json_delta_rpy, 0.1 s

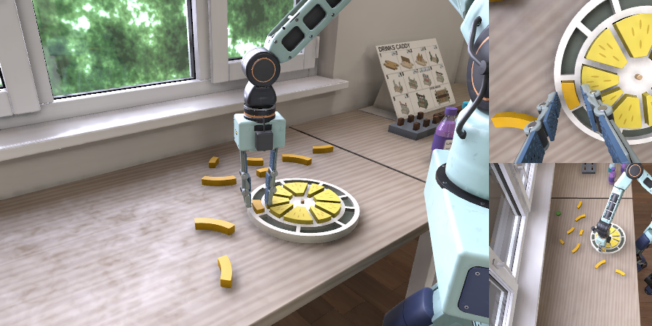R 409 -192 52, 0 0 -100, -86 -52 0, 34. Base. Camera 192 501 466, 31 -85 -42, -94 -34 0

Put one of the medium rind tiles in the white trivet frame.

{"arm": {"position": {"x": 0.3, "y": 0.9, "z": 8.8}}}
